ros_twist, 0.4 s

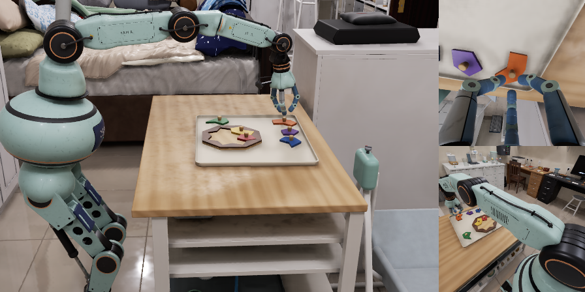R 711 144 60, 14 3 -99, 30 95 7, 25, tips 0 -21 146, 18 10 147, -18 10 146. Base. Camera 368 -1632 661, 5 92 -39, 100 -5 1

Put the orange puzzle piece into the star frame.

twist: {linear: {x: 0.001, y: 0.001, z: -0.021}, angular: {x: 0.00, y: 0.00, z: -0.01}}
gripper: {position: 0.025}
thumb: {thumb_x: 0.000, thumb_y: 0.000, thumb_z: 0.000}
index: {index_x: 0.000, index_y: 0.000, index_z: 0.000}
middle: {middle_x: 0.000, middle_y: 0.000, middle_z: 0.000}
cmd_vel: {linear: {x: 0.000, y: 0.000}, angular: {z: 0.000}}
